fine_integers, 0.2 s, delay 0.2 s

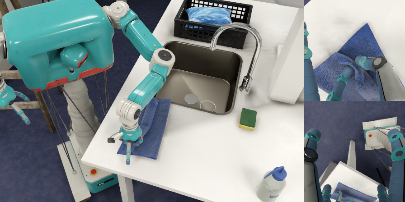R 369 -261 1163, -1 0 -100, -59 81 0, 126, tips 0 -73 123, 72 0 123, 0 72 123, -72 0 123. L 524 105 937, 0 -1 -100, -54 -84 1, 10, tips 0 12 123, 89 0 114, 0 -11 123, -92 0 112. Camera 1139 -107 1923, -60 29 -75, 45 90 0
36907,-26104,116336,9678,-29813,-43,12610,0,-7256,12322,7237,0,12328,0,7237,12328,-7237,0,12328,52396,10523,93691,30101,-8786,7,977,0,1181,12328,8910,0,11439,0,-1136,12285,-9193,0,11235

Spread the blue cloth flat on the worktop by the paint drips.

36875,-26102,116347,9680,-29817,-41,12610,0,-7253,12323,7235,0,12329,0,7235,12329,-7235,0,12329,52399,10565,93945,30102,-8785,8,1469,0,1352,12322,9610,0,10839,0,-1436,12285,-9683,0,10774
